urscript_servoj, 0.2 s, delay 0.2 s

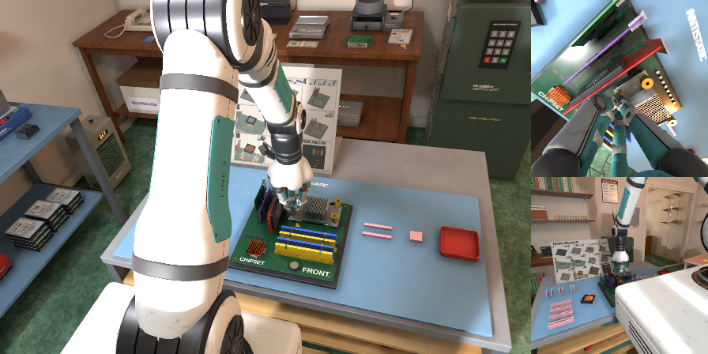R joints -1 32 111 0 36 92, 554 11 90, 0 0 -100, -1 -100 0, 1, tips 0 -9 148, 6 -2 150, 5 7 150, -5 7 149, -7 -3 150. Torso joints 751. Base. Camera -115 -197 792, 70 28 -65, 29 -95 -10
servoj([-0.0231, 0.5671, 1.9425, -0.0052, 0.6321, 1.6033])
rq_move(253)
set_thumb([0.000, -0.009, 0.148])
set_index([0.006, -0.002, 0.150])
set_middle([0.005, 0.007, 0.150])
set_ring([-0.005, 0.007, 0.149])
set_little([-0.007, -0.003, 0.150])
set_torso([0.751])
set_base([0.000, 0.000, 0.0000])

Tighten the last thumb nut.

servoj([-0.0238, 0.5948, 1.9423, -0.0055, 0.6056, 1.6043])
rq_move(198)
set_thumb([0.000, 0.017, 0.128])
set_index([-0.034, 0.011, 0.118])
set_middle([-0.018, -0.025, 0.116])
set_ring([0.017, -0.024, 0.117])
set_little([0.033, 0.011, 0.118])
set_base([0.000, 0.000, -0.0001])
